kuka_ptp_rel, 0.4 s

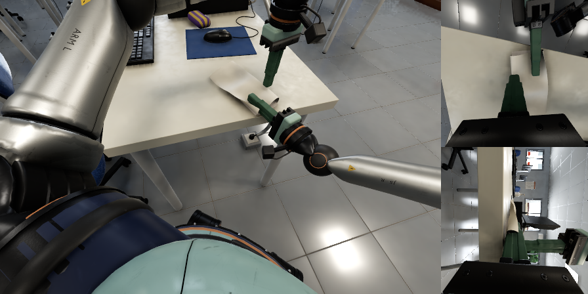R joints 85 21 -113 103 -54 -32 -128, 474 144 756, 46 89 1, 6 -4 100, 0. L joints 109 21 -100 70 -73 94 -70, 523 125 787, 1 2 -100, -88 47 0, 0. Torso joints 75. Camera 102 35 1083, 49 27 -83, 49 -87 0

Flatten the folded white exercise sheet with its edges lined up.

R: PTP_REL {A1 -0.06, A2 0.01, A3 0.03, A4 -0.09, A5 -0.10, A6 0.07, A7 0.12}
L: PTP_REL {A1 -2.17, A2 -2.12, A3 -0.11, A4 5.10, A5 -1.02, A6 -3.38, A7 6.87}
L: GRIP(0.2)
